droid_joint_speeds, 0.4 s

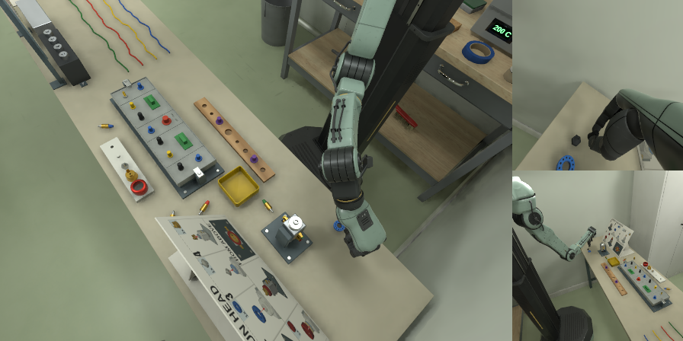R joints -47 21 83 30 -78 -50, 399 516 71, 0 5 -100, -14 99 5, 0, tips 19 42 148, 22 69 150, 8 52 84, -13 49 74. Torso joints 755. Camera 744 554 799, -24 -41 -88, -90 44 4

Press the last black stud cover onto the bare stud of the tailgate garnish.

[0.37, -0.32, 0.76, -0.03, -0.38, 0.21, 1.00, 0.000, 0.000, 0.000, 0.000, 0.000, 0.000, 0.000, 0.000, -0.012, 0.000, 0.003, -0.012, 0.000]
